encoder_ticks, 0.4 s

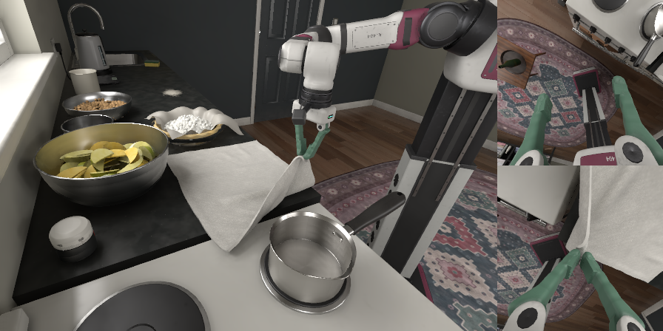R joints -1 78 91 -102 90 32, 328 -460 102, -1 0 -100, -51 -86 0, 3. L joints 113 5 8 -156 115 -158, 527 -21 381, 0 0 -100, 0 -100 0, 100. Torso joints 850. Camera 906 -442 398, -82 -23 -52, -30 95 5
2036,2936,3085,890,3067,2408,3,3329,2106,2137,270,3351,254,100,850

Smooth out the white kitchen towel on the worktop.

1821,3090,2973,1088,2938,2511,0,3335,2106,2125,269,3344,251,100,850
